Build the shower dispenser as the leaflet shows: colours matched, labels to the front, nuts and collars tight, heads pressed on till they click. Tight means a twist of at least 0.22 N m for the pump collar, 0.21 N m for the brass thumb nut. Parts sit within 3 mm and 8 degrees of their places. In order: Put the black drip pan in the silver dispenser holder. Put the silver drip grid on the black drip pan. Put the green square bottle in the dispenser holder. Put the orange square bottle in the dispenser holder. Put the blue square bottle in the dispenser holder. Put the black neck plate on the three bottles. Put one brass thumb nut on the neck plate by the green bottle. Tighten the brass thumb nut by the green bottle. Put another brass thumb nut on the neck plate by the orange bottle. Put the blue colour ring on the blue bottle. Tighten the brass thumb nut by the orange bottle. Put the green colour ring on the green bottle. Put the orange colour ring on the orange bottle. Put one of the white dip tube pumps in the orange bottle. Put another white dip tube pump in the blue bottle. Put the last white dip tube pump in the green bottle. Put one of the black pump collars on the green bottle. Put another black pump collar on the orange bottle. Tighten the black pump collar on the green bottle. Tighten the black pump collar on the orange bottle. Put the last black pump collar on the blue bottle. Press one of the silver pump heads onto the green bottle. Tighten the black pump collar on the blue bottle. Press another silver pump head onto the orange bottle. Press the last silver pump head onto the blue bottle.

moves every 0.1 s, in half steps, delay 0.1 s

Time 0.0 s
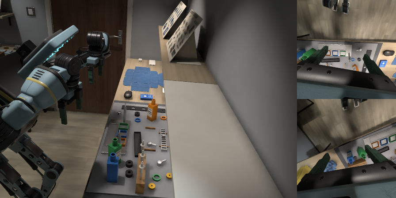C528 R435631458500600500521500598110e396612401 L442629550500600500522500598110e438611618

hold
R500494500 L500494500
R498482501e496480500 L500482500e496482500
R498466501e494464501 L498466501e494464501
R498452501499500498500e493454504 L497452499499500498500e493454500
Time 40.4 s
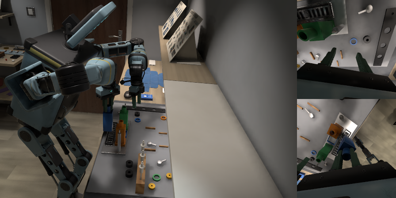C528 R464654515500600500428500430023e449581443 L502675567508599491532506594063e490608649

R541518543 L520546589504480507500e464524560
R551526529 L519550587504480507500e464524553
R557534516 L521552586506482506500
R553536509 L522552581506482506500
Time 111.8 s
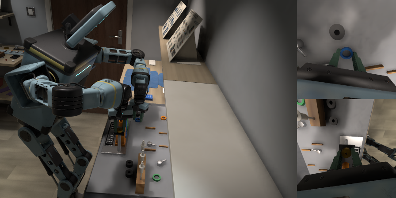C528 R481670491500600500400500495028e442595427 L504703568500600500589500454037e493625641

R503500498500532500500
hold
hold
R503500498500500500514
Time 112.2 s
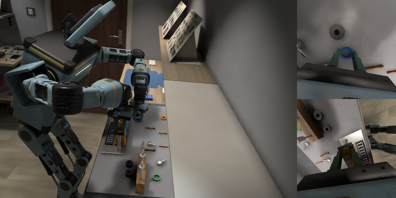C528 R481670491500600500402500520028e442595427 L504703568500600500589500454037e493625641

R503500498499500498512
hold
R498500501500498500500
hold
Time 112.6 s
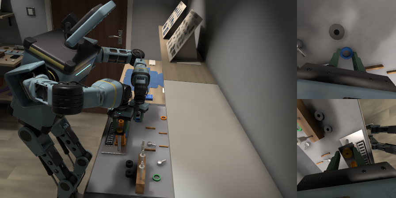C528 R481670491501600500402501521040e442595427 L504703568500600500589500454037e493625641

R500500500500466500500
R500500500500422500500
R500500500500398500500e502506499
R500500500500392500500
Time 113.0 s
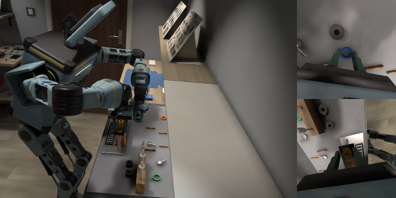C528 R481670491501600500402501482040e442596427 L504703568500600500589500454037e493625641

R500500500500392500500
R500498500500392500500e502502499
R499500498500392500500
R500500500500392500500
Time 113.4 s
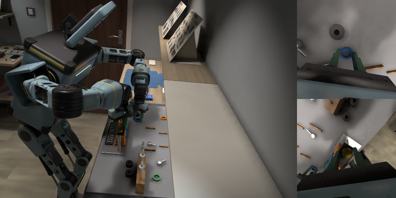C528 R481670491500600500447500415040e442597426 L504703568500600500589500454037e493626641

R502500499499394498500e499504498
R500502500500394500500
R500500500500392500500
R499504498500392500500
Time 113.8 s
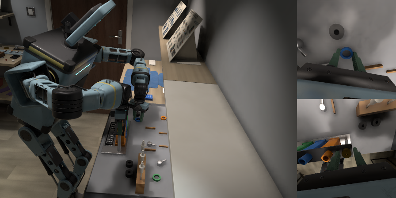C528 R481670491500600500525500403040e442599426 L504703568501600500589500454037e493625640

R500498500500392500500e498500497
R500498500500392500500
R501498502500392500500
R500500500500392500500
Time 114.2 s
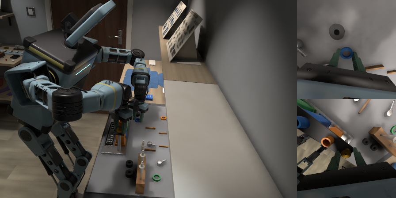C528 R481670491500600500588499453040e442600426 L504703568500600500589500454037e493625640

R500502500500392500500e503506501
R500500500500392500500
R500498500500394500500e500504500
R500496500500394500500
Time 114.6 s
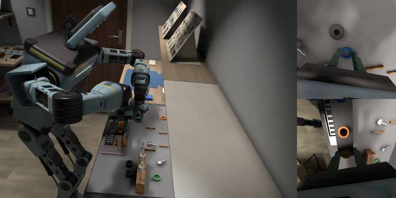C528 R481670491500600500594500533040e442602425 L504703568500600500589500454037e493626641

R500504500500392500500
R500504500500392500500e500504500
R500498500500392500500
R500500500500392500500
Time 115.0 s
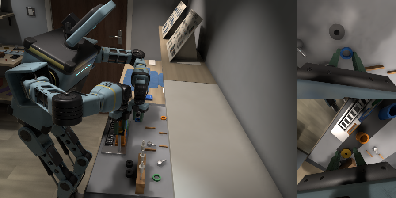C528 R481669491501600500540500591040e441602425 L504703568501600500589499454037e493625640

R500504500500392500500
R500500500500392500500e502502499
R500498500498392501500
R500498500498394501460
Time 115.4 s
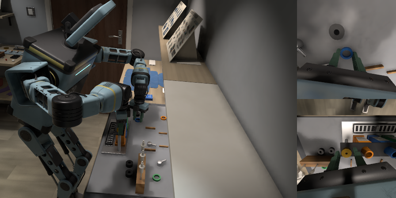C528 R481670491500600500460500592040e442604425 L504703568500600500589500454037e493626641

R501496502500426500500e500498500
R499502498500470500500
hold
hold
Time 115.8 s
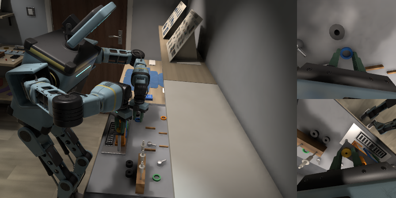C528 R481670491500600500425500566029e442604425 L504703568500600500589500454037e493626641

R501502497500532500500
R501502497499578498500
R501502497499604498500e498492501
R501502497500610500500
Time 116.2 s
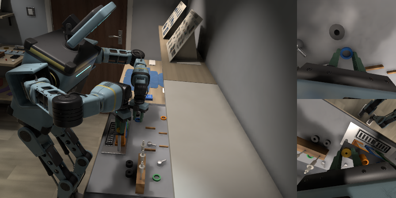C528 R481670491500600500454500589029e442604425 L504703568500600500589500454037e493626641

R501502497500610500500
R500502500500608500500e501494502
R500502500500608500500
R500502500500608500500
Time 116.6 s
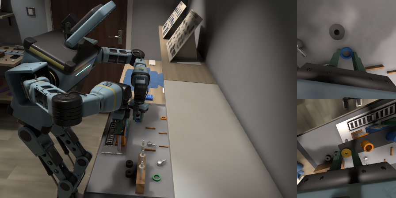C528 R481670491500600500534500594029e442603425 L504703568500600500589500454037e493626641

R500502500500608500500e502496503
R501502502500608500500
R501502502500608500500e502494503
R501502502500608500500
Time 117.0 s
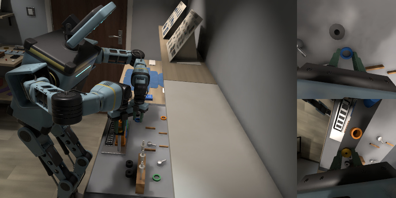C528 R481670491500600500592500538029e441602425 L504703568500600500589500454037e493626641

R502502503500608500500
R502502503500608500500e502492503
R504502502500608500500
R504502502500608500500
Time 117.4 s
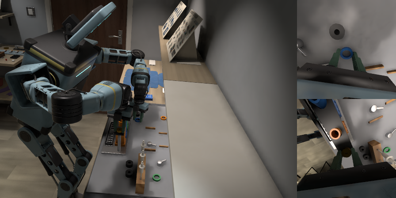C528 R480670491500600499591500458029e442600426 L503703568500600500589500454037e493626641

R504502502502608499500e499492503
R506502501501608497500
R506502501499608498500
R506502501499608498500e502492503
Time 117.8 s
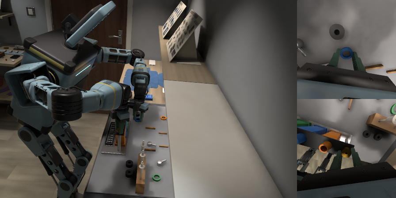C528 R480670491500600500531500405029e442599426 L504703568501600500589499454037e493625641

R507502500499608498500
R507502500499608498500
R506502499499608498500e502488503
R506502499499608498500
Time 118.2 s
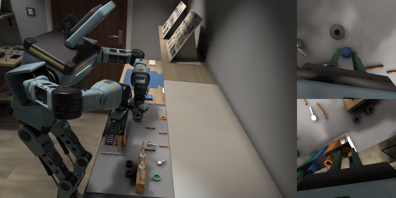C528 R480670491500600500452500412029e442597427 L503703568501600500589499454037e493626641

R506502499499608498500
R506502499499608498500
R505502497500608500500e500488504
R505502497500608500500
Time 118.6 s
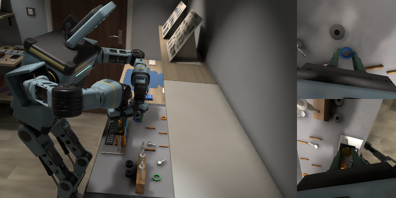C528 R481670491500600500403500476029e442596427 L504703568501600500589500454037e493625641

R503502498498576501500
R503502498498532501500
hold
hold
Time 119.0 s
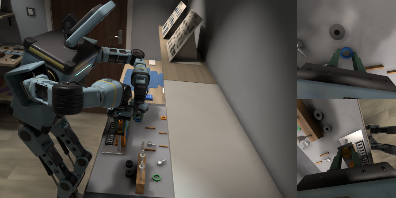C528 R481670491500600500402500521029e442595427 L504703568501600500589500454037e493625641

R500500500500500500500
hold
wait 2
R500500500500500500514
R500500500500500500512
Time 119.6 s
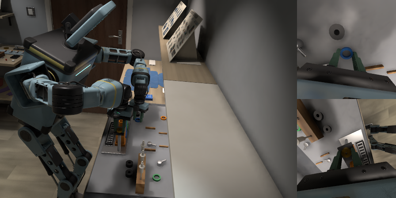C528 R481670491500600500402500521029e442595427 L504703568500600500589500454037e493625641

hold
hold
R502500499500490500500
R502500499500452500500
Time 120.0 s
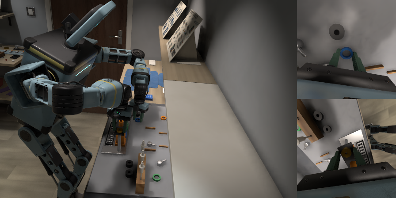C528 R481670491500600500402500520041e442595427 L504703568501600500589500454037e493625641

R501502497500414500500
R502502499500396500500e501508497
R502500499500392500500
R500498500500392500500e499502498
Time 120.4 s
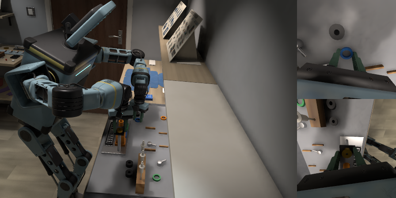C528 R481670491500600500410500457041e442597427 L504703568500600500589500454037e493626641

R500500500500392500500
R500502500500392500500
R500502500500392500500
R500498500502392499500e500504500
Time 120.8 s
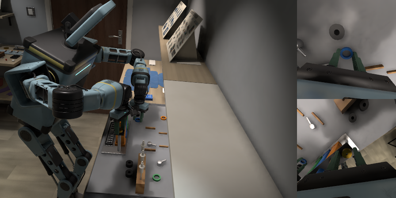C528 R481670491500600500471499404041e442599426 L504703568500600500589500454037e493625640

R500500500500392500500
R499500498500392500500
R500498500500394500500e499502498
R500500500500394500500
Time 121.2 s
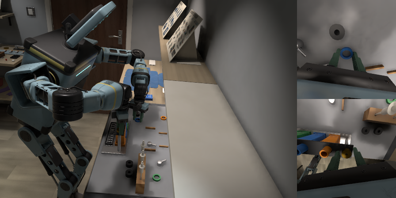C528 R481670491500600500550500413041e442600426 L504703568500600500589500454037e493625641

R501500502502392499500
R500502500500392500500e498504497
R499500498500392500500
R500500500500392500500
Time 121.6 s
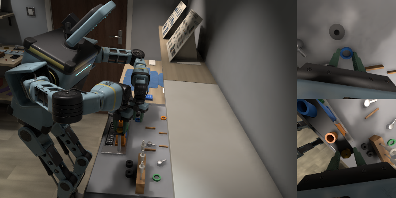C528 R481670491501600499597499478041e442601426 L504703568501600500589499454037e493625640

R500502500500392500500e503508501
R500500500500392500500
R500500500500392500500e500502500
R501496502500392500500
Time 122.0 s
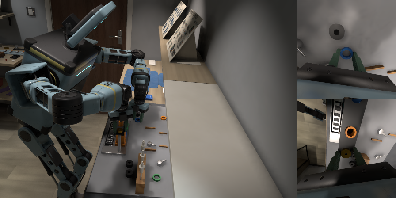C528 R481670491500600500583500556041e442602425 L504703568500600500589500454037e493625641

R500502500500392500500
R500504500500392500500
R500498500500394500500e500500500
R500498500498394501500
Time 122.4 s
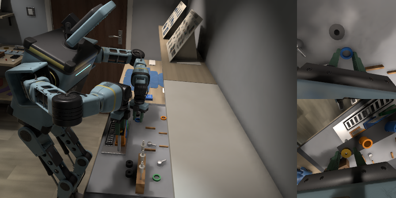C528 R481670491501600500515500599041e442603425 L504703568500600500589500454037e493625641

R500500500500392500500
R500502500500392500500e498502497
R499502498500400500460
R500500500500438500500
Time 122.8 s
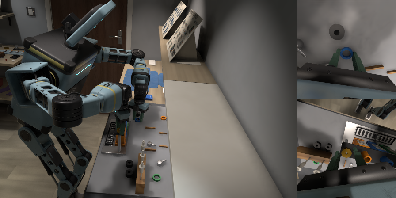C528 R481670491500600500439500579041e442604425 L504703568501600500589500454037e493625641

R500500500500478500500
hold
R502500499499508498500
R502500499499546498500
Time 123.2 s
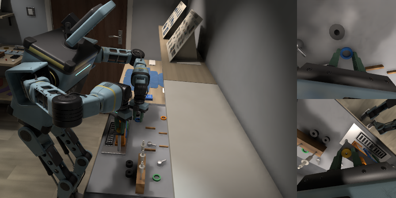C528 R481670491500600500425500566029e442605425 L504703568500600500589500454037e493625641

R502500499500588500500e502496503
R502500499500606500500
R502500499500608500500e502494503
R502500499500608500500
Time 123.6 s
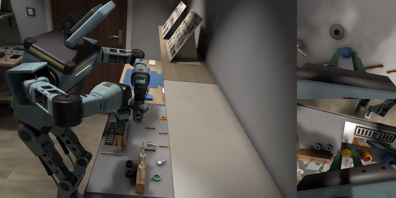C528 R481670491500600500480500598029e442604425 L504703568501600500589500454037e493626641

R502500499500608500500
R502500499500608500500e499488503
R500500500500606500500
R501500502500608500500
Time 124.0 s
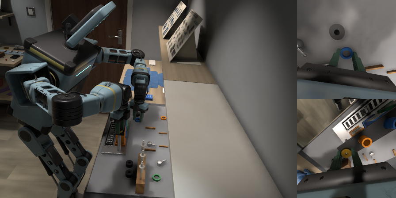C528 R481670491500600500559500581029e441602425 L504703568501600500589499454037e493625641

R501500502500608500500
R501500502500608500500e503494505
R503500501500608500500
R503500501500606500500
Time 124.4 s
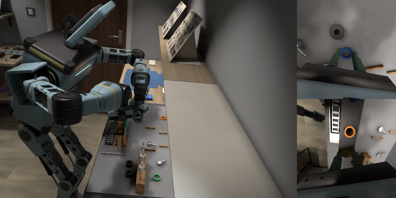C528 R481670491500600500599500512029e441602425 L504703568501600500589500454037e493625641

R504500502500606500500e502492503
R504500502500608500500
R504500502500608500500e503492505
R504500502500608500500
